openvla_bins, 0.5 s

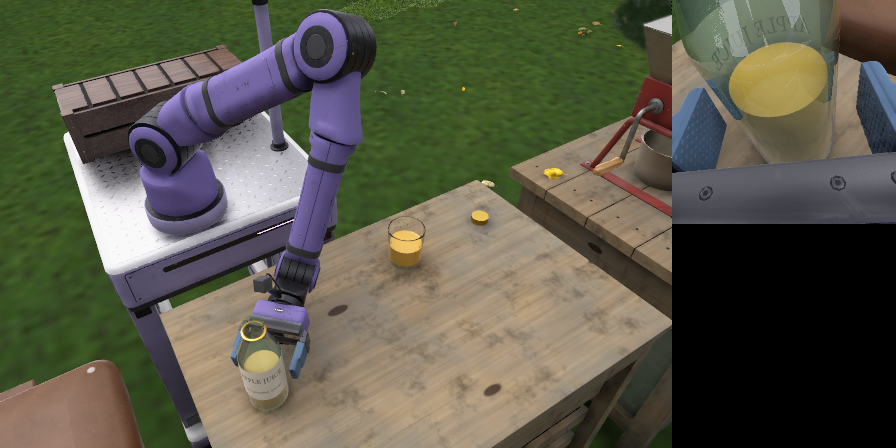R -119 236 859, -24 76 -60, -97 -13 22, 94. Camera 809, -4 -75 -66

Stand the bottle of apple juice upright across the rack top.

140 78 151 170 134 119 255
